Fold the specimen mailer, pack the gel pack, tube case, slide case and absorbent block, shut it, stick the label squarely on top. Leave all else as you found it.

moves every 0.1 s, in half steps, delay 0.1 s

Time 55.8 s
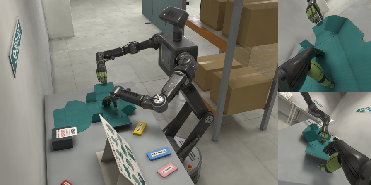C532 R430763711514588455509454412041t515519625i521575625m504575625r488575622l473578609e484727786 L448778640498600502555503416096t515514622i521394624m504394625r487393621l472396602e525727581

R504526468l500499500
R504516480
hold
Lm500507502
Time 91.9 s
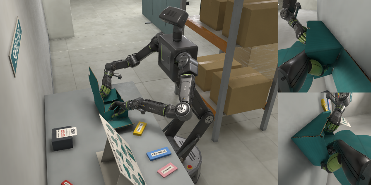C532 R428765664441574468539492409026t511530621i521569624m504574624r487579622l473581609e484745763 L450774614426562473537504407000t517461624i521449626m504450623r488452621l471451609e559733568

R505536512507506505500t509526490i499480494m500489499r500488500l500488500
R502534511t510525490i499479493m500492499r500489500l500490500
R505526509505498488500t510524490i500479493m501492498r500493500l500493500 L499512498500500503500
R508522509506496474500i501482494m501492498r500494500l500494500 L500504500501500502500l501501499
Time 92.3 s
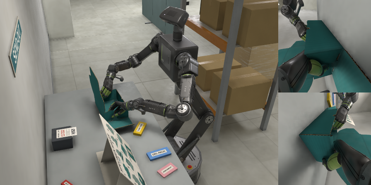C532 R428768667435571472535496406007t511541619i519562623m504563623r487567622l473569609e487747764 L451774614426562473537504407000t517461624i521449626m504450623r488452621l471451609e559733568

R508520509507494465500t509516494i500488497 L500498500502500499500
R511518509507494462500t505512496i499492498m500497500 L499490498503500497500
R512514511507494462500t502505498i500497499m500499500r500500499l500501500 L500488500
R511512509507494465500t499500500i501501500m500501500r500502500l500503500 L501492502
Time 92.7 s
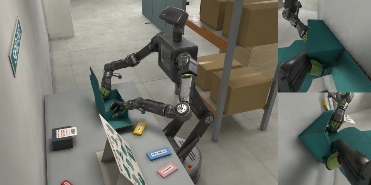C532 R429769667451583472537491408004t512542620i520560624m505561623r487563622l472564609e483744763 L451773613428565474537504407000t517461624i521449626m504450623r488452621l472451609e558732568

R509518508507494468500t499498499i501501499m500502499r500503500l500504500 Lm501508496l500501500
R505522506506496471500
R504516505504498480500t500500499
Ri500499500
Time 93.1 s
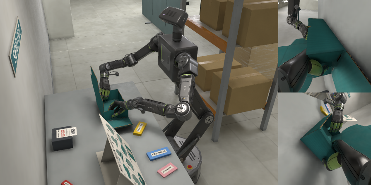C532 R431773668473593475538486409009t511539620i521564624m504564623r487565622l473567609e480742759 L450773614428564474537504407000t517461624i521449626m504450624r488451622l471450610e558732567

R501498504502500499500i500498500
Rt504494504i500504502m500504503r500498500l500498500
Rt505503501i499498500m500501501
Rt506514496i499492498m500497500
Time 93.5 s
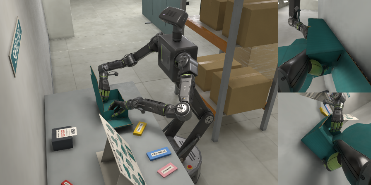C532 R432774669477594476538486409012t511538620i521565624m504565623r487565622l473567609e479741758 L450773614428564474537504407000t517461624i521449626m504450624r488451622l471450610e558732567

Rt503512496i500493498m500497499r501496499
Rt502512496i500493498m500497499
R503500500493500511500t502513494i500491497m500497499r500496499 L501498502
R503502500490500525500t503515493i499490497m500496499
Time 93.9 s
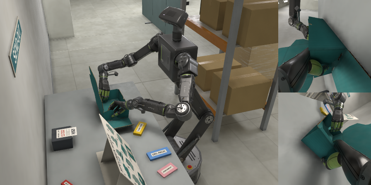C532 R431774669476594476538486409007t515541621i521563624m504564624r488564622l473566609e479741758 L450772614428564474537504407000t517461624i521449626m504450624r488451622l471450610e558731567

R503504500488500532500r500497499
R503508500488500532500t502518491i499490496m500496498r500499499
R504514502489498528500t500522488i500489496m500496498
R505520503493498522500t502527485i500487495m500495498
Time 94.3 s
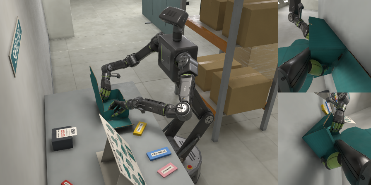C532 R431773668460586469539485409005t519542621i521561624m504562623r487562621l473566609e484744762 L451772614428564474537505407000t517461624i521449626m504450624r488451622l471450610e558731567

R505526503496498520500r500497499
R507532502494496521500t501530483i499483494m500492498r501495499l500496500
hold
R508532503496496517500t500531482m500491497l500496500
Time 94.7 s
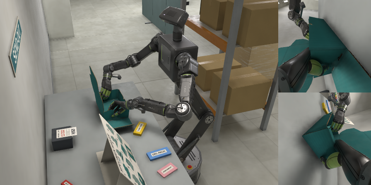C532 R430772668454582467540485409004t521542621i522560624m504561623r487562621l473565609e485745764 L451772613428564474537505407000t517461624i521449626m504450624r488451622l471450610e558732567

Ri498483493r500495498
hold
Rl501497499
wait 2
R507528505500498506500
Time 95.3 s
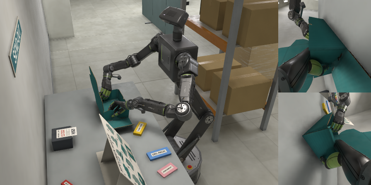C532 R430772668454582466540485410003t521541622i522559624m504560624r487561621l472563609e485745764 L451772613428564474537505407000t517461624i521449626m504450624r488451622l471450610e558732567

R507524505505498493500
R505516503507498489500 Lt504463478m500509495r501506497l502503499
R505510503507500484500
R505504503509502477500
